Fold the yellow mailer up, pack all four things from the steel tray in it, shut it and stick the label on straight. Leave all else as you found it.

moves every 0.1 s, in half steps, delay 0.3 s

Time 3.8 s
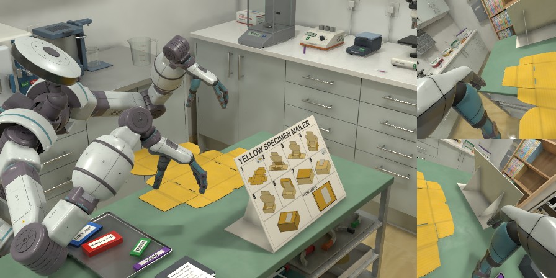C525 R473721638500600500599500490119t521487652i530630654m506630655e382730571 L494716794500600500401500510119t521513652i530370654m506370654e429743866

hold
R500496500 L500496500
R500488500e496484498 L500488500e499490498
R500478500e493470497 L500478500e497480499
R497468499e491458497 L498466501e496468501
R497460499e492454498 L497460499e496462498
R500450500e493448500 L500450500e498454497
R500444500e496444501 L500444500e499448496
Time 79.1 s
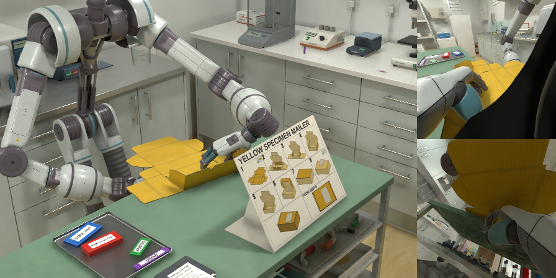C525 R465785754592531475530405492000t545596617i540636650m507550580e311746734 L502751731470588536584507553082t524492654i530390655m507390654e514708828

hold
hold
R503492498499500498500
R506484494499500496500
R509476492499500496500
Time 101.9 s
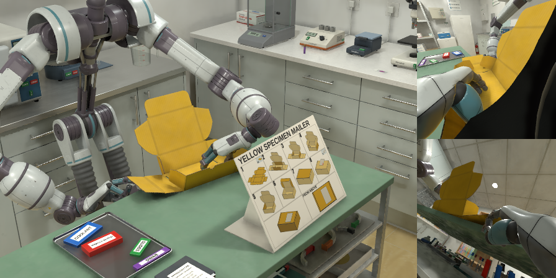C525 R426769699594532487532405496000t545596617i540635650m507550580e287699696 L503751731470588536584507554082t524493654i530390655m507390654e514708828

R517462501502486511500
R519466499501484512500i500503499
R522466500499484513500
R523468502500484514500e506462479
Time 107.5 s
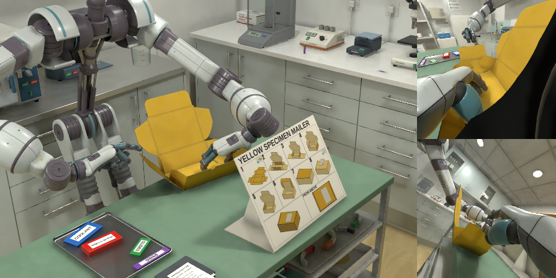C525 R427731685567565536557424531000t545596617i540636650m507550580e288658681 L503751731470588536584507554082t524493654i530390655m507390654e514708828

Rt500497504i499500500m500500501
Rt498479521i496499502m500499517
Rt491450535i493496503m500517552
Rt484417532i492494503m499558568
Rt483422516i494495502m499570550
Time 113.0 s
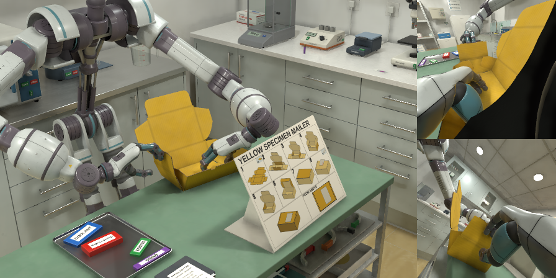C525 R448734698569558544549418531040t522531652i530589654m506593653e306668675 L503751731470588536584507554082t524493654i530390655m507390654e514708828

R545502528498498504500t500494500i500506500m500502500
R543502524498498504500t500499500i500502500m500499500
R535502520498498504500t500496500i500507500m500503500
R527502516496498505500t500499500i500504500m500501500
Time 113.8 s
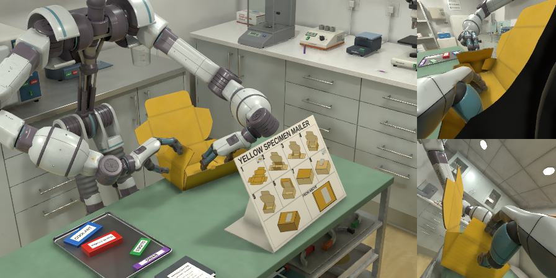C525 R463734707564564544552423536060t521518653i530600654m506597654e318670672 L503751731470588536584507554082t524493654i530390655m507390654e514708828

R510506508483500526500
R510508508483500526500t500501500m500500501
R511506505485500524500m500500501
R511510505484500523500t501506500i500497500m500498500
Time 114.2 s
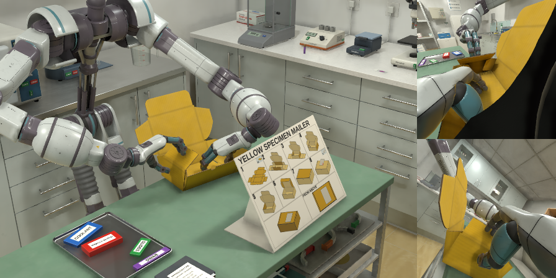C525 R464735708553576536563435543064t521517653i530600654m506600654e321661669 L503751731470588536584507554083t524493654i530390655m507390654e514708828

R509512503484500523500t501511499i500494499m500496499
R509512503484498523500t501510499i500494500
R507514503487498523500t501512498i500491499m500492499
R506516501487500521500t499493501i500498501m500496501
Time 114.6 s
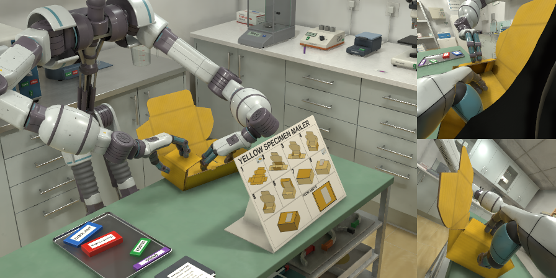C525 R465737709541587528571450549057t522522653i530598654m506601654e328650667 L502751731470588536584507554083t524493654i530390655m507390654e514708828

Rm500496501
R501518497494500509500m500495501
Rt500497500i500498500
Rm500493500
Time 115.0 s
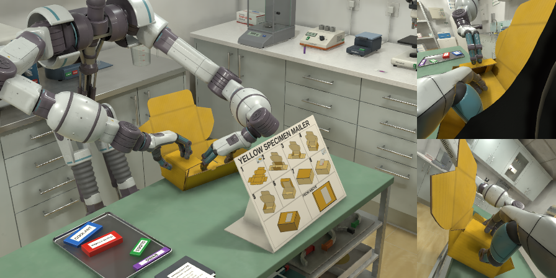C525 R465736709532592522576461552055t521523653i530597655m506600654e336639666 L502751731470588536584507554083t524493654i530390655m506390654e514708828

Ri500496500m500492500
R502520499499500506500t500499500i500497500
R501518497499500503500m500492500
R499514496503498501500
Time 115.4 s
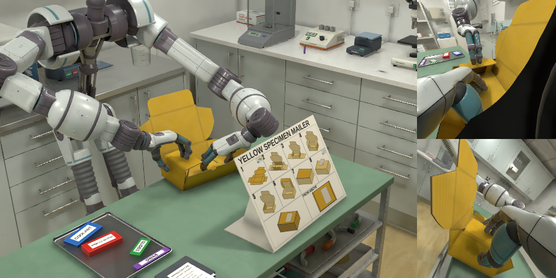C525 R465736709532592521576461553059t521520653i530598655m506600654e336638666 L502751731470588536584507554083t524493654i530390655m506390654e514708828

R498512494503498498500m500491500
R498510494505498497500t500501500m500494500
R497510492506500494500t500503499i500498499m500497499
R497510492507500493500t501508499i500495499m500496499
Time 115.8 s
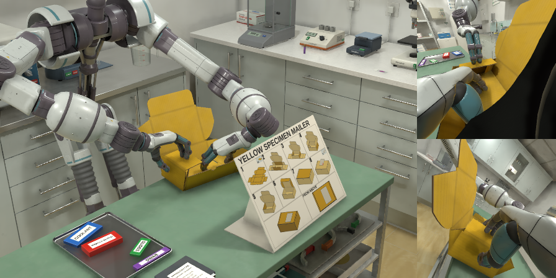C525 R465736709534591524574458553059t521519653i530596655m505600655e334642666 L502751731470588536584507554083t524493654i530390655m506390654e514708828

R494508492508500490500t501512499i500492499m500494499
R496508493508500490500t501510499
R496508493508500490500t500510499i500490499m500494499
R496508493506500491500t499493501i500500501m500496500
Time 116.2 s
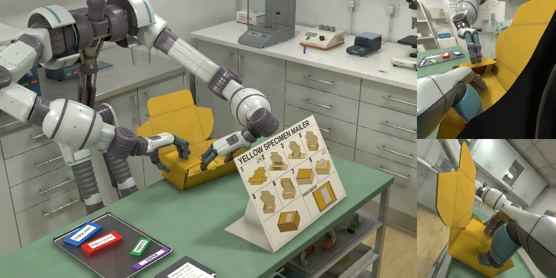C525 R464737708540587528571451551048t522527652i530593654m505598655e329649666 L503751731470588536584507554082t524493654i530390655m507390654e514708828

R496508493506500491500
R498508494i500502500
R499506496503502498500
Rm501497500
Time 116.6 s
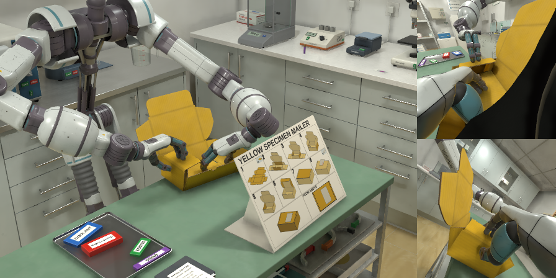C525 R463737707546583532567444549046t521527653i530592655m505594654e325655668 L503751731470588536584507554082t524493654i530390655m507390654e514708828

Rm500497500
Rm500496500
R502506499t500498500i500502500m500498500
R506506501498500504500t500496500i500503500m500501499
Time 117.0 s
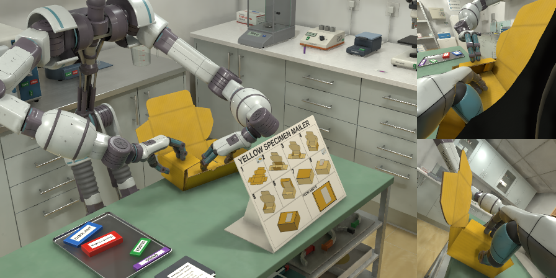C525 R463737707547582533567443547049t521524653i530593655m506594655e324656668 L503751731470588536584507554083t524493654i530390655m507390654e514708828

R511504502496500505500t500498500i500501500m500499499
R519502507494500509500t500496500i500504500m500502499
R523502509495500511500t500498500i500502500m500502500
R523502509493500512500t500495500i500504500m500506501
R516504506494500509500t501499500i500501500m500504501 L499512503
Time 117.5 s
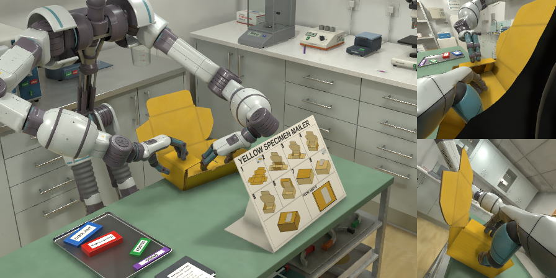C525 R465737708545584531568446549054t521521653i530595655m506594654e326654667 L502751731470588536584507554083t524493654i530390655m507390654e514708828

R509506503494500506500t501496500i500504500m500507501 L501500502
R506510501t500499500i500501500m500504501 L504486502501498502500
R504512502498500504500t500496500i500504500m500508501 L507464503501496502500
R503512501t500495500i500505500m500507501 L512444504501496502500t499502500
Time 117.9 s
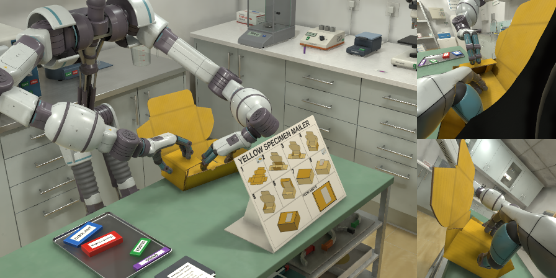C525 R467737709540587527571451551061t521517653i530599655m506599654e331649666 L503751731470588536584507554083t524493654i530390655m506390654e514708828

R501510502i500505500m500506501 L515442504499496503500
Ri500503500 L515448504501494504500t499503500i500497500m500497501
L517460508503488508500t500503500e512486514
Rm500499500 L523468509504484509500i500497500m500497500e512488521
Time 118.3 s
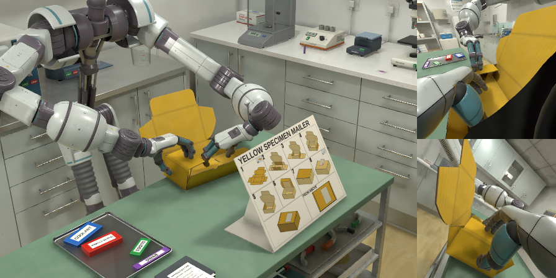C525 R468738709539588527572453551074t521512653i530605655m506609655e333649666 L505742732468588536583508556084t522495654i530390655m506390654e516705830

Rm500498500 L529474512503478512500t500504500i500496500m500497500
Ri500499500m500497500 L534476511504474514500m500497500
Rm500496500 L539476515506472516500t500505500i500496500m500496500
Rm500496500 L540480517506472516500
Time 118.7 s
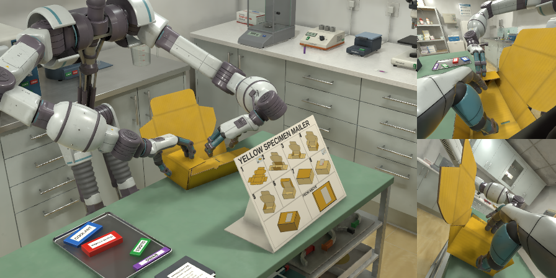C525 R468739709539588527572453551076t521511653i530606655m506610655e333649666 L508734733459585533576511564092t522498654i530386655m506386655e518703834

Rm500495500 L541484518504470517500t500505500i500495500m500495500
L538486518504470517500
Rm500494500 L538490521506470516500t500504500i499495500m500495500
Rm500494500 L535496520506470516500
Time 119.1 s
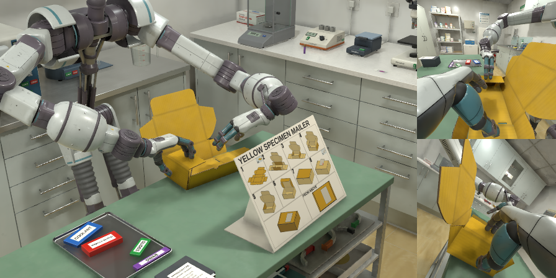C525 R468739709539588527572453551075t521511653i530605655m506609655e333649666 L516729736445579526560516578102t521504654i530381655m506381655e520704841

Rm500493500 L532500519506472516500t500502500i500498500m500497500
L531506521504472517500t500502500i500498500m500497500
Rm500492499 L532510522503472515500
L533514524504472514500t500502500i500499500m500498500e497512553
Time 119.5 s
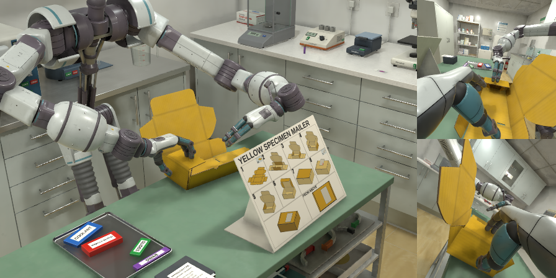C525 R468738709539588527572452551075t521511653i530605655m506608655e333649666 L522727740432571516540518590112t521508654i530375655m506376655e520706850

Rm500492499 L533516524504472514500e497510553
Rm500492500 L530518523504472514500t500502499i500499499m500498499
L527522523504472514500
Rm501492500 L523520521503472515500t500502499i500498499
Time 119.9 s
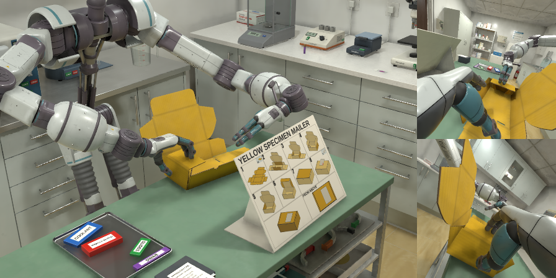C525 R468738709539588527572452551074t521511653i530605655m505607654e333649666 L529728744423564504521519596116t521510653i530373655m506374655e519708860

Rm501492499 L522522519503472515500i500495498m500498500
L518524517504472514500t500500501i500496499m500501501
Rm500491499 L513524513504474514500t500502500i500493498m500498500
L509524511504474514500
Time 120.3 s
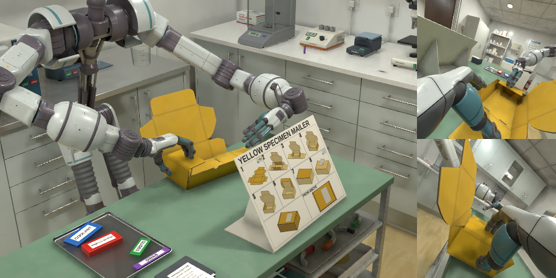C525 R468738709540588527572452551074t521511653i530605655m506606655e333649666 L534732748418556490500517599117t521512652i530377656m506372654e516712870

L504528507504476514500m500498500
L499534506503478512500
L496538505503478512500
L497542507503478512500e476518540
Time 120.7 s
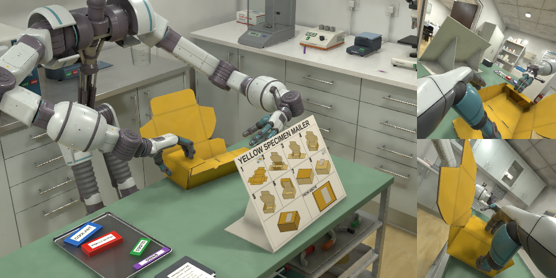C525 R468738709540588527571452551074t521511653i530605655m505605654e333649666 L536737749415548477481513597119t521514652i530370654m506370654e513715878

Rm501492499 L496542505502478511500e477516537
L496538505502480511500
L495530503504482509500
L498522504503486508500
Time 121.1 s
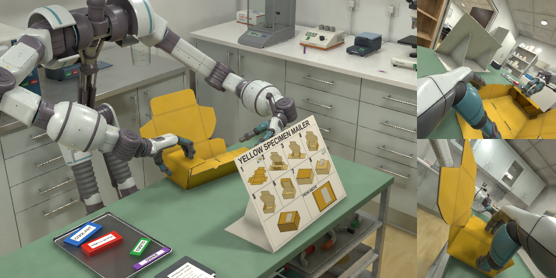C525 R468738709540588527571452551074t521511653i530605655m506605654e333649666 L535744750416542465465508593119t521514652i530370654m506370655e508719886

Rm500493500 L499512503501490504500
hold
hold
hold
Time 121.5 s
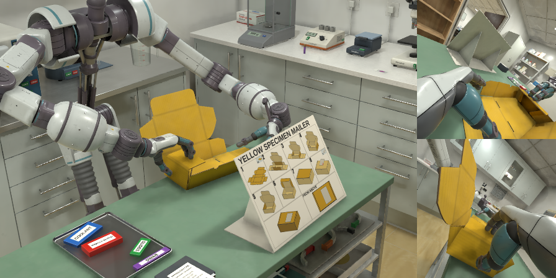C525 R468738709540588527572452551073t521511653i530605655m506605654e333649666 L535749751418538457456505589119t521514652i530370654m506370655e505721890

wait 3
L501502497
hold
Rm500494500
L499500498
hold
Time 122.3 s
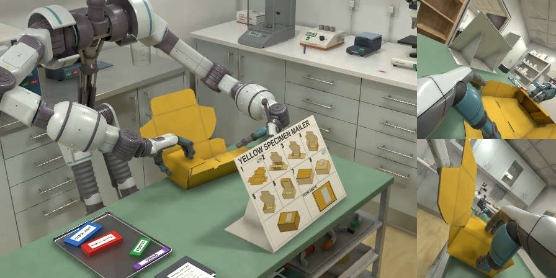C525 R468738709540588527571452551073t521511653i530605655m506604654e333649666 L535749750418538457455505589119t521514652i530370654m506370655e504722890

hold
Lt500501500i500498500
Lt500508497i500490495m500494497
Lt498517491i500481489m500489492
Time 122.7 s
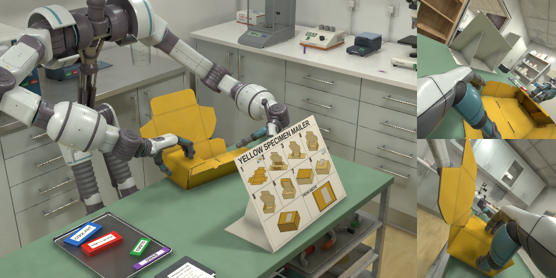C525 R468738709540588527571452551074t521511653i530605655m506605655e333649666 L534749750418538457455505589119t521514652i530370653m506370655e504722890

Lt501524484i500476482m500478484
Lt501521483i500479482m500479483
Lt500513488i500490490m500487489
Rm501494499 Lt496506494i500494494m500491492
Lt500502497i500498497
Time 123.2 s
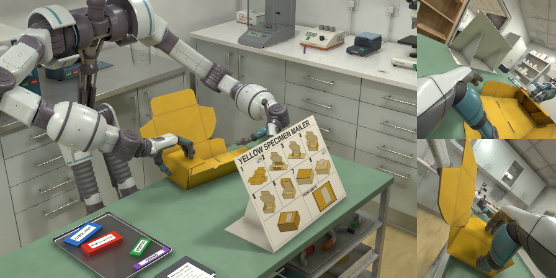C525 R468738709540588527571452551074t521511653i530605655m506605655e333649666 L534749750418538457455505589119t522539637i530346637m506349639e504722890

hold
Rt500503500i500497500m500495500 L495502496
R501506502t500505500m500498500 L489504491502502499500
R504506502t500509500i500494500m500497500 L479508483
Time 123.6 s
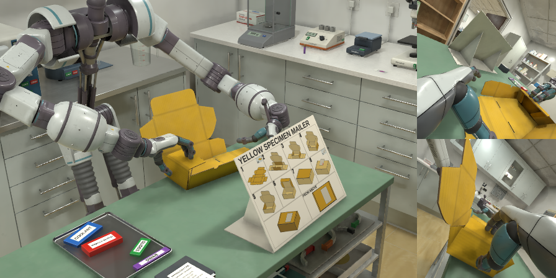C525 R468738709539588527572452551074t521511653i530605655m506605654e333649666 L534749750418538457455505589119t521544630i530341631m505340632e504722890

R505504504t501514499i500491499m500494499 L472508476503504501500
R508504504499498503500m500493500 L466512477
Rt501512498i500489499m500491499 L469510482501504502500
R504506502t500510499i500489500m500491500 L471512496
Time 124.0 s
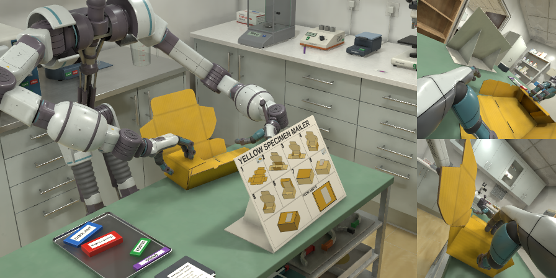C525 R469738710539588527572452551061t522521653i530600654m506603654e333649666 L531750747418538458457504590119t522544630i530341631m505340631e504722888

R501508502t500508499i500489500m500492500 L474506508501500502500
Rt499489502i500500501m500497501 L476504518504496502500
Rt499486501i500501500 L478504522e497490538
Rt499486501m500497500 L477502516501492502500
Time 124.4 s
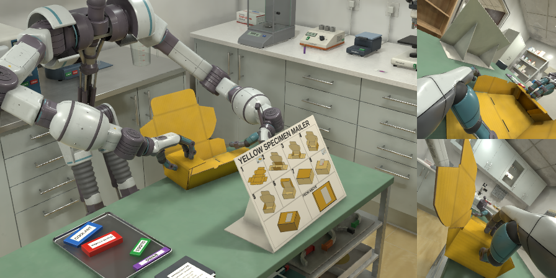C525 R470738710539588527571452551044t523531652i530594655m506597654e335649666 L524752746417538460458503591119t522544630i530341631m505340631e503724889

Rt499496500m500496500 L477502506501486502500
Rt500501500 L480502499501480502500
Rt500503500m500495500 L481500493498478501500
Rm500495500 L487500492498482501500t500496503m500504503
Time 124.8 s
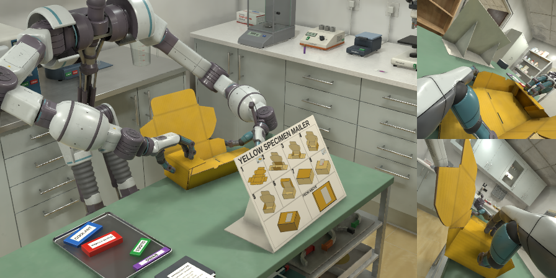C525 R470738710539588527571452551059t521518653i530595655m506598654e334649666 L520752749419538456452501588119t522544630i530340630m505340631e501723897

L491500489t500494504m500505505
Rm500497501 L499500488500494500500t500492509m500508508
L502502489t501491509m500504504
L502502489t500493507m500506505
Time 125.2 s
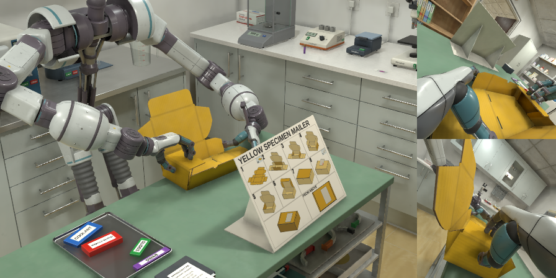C525 R470738710539588527571452552054t521521653i530595655m506594654e334649666 L518752748424537447443501582119t521542631i530340631m505344635e499722902

Rm500499501 L502502489499498498500t500498500m500505504
L502500489t500501497m500508506
L501500490499496498500m500509507
Rm500499501 L499498491m500510508
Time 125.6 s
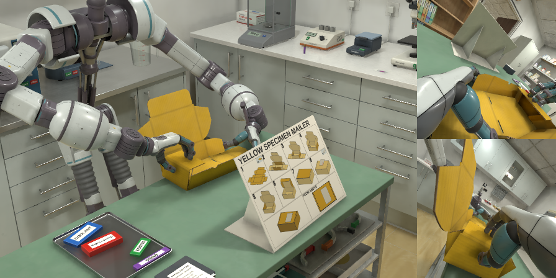C525 R470738710539588527571452552054t521521653i530595655m506594654e334649666 L518752746424537446442500582119t522538637i530340631m506350641e499723901

L497498495499496498500m500511507
Rm500500501 L494496494m500511506
L491494494497496499500m500511504
L493494493m500511502
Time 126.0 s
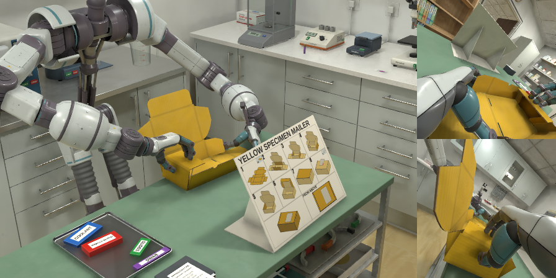C525 R470738710539588527571452552054t521521653i530595655m506594654e334649666 L518751745425538445441501581119t521540634i530340631m506362651e499723900

L494496494500496500500t501498501m500503500
Rm500500501 L497496495t501493507i500505504m500499501
Lt501486510i500510506m500501501
Lt501478512i500514508m500507501
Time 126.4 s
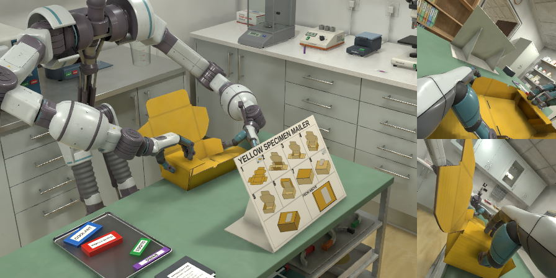C525 R469738710539588527571452552054t521521653i530595655m506595654e334649666 L517750744426537444440502580119t521539634i530340631m506375654e499723901

Rm500500501 L502502499t501485507i500509505m500506501
Lt500486505i500508505m500507500
Rm500500501 Lt500489503i500507505m500508500
Lt500489502i500508505m500509499
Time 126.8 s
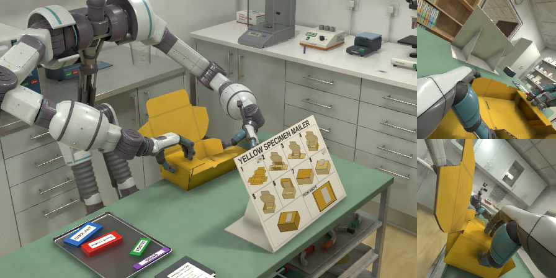C525 R469738710539588527571453552054t521521653i530595655m506595655e335649666 L517749744427537443440502580119t521519647i529354639m506378656e499722901

Rm500501501 Lt501489502i500509505m500510499
Rt501500500 Lt501488502i500510505m500511499
Lt500489503i500509505m500510500
Lt500490503i500508505m500509500
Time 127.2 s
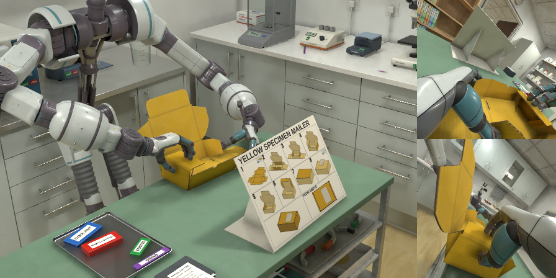C525 R469738710539588527571453552055t521521653i530595655m506595655e334649666 L517749744427537443439502580113t521508650i529363645m506385655e499722901

Lt501486503i500508504
Rm499499500 Lt501482504i500515508m500515498
Rt500501500 Lt501482500i500518505m501520498
Rm499498500 Lt500492499i500512502m501515499
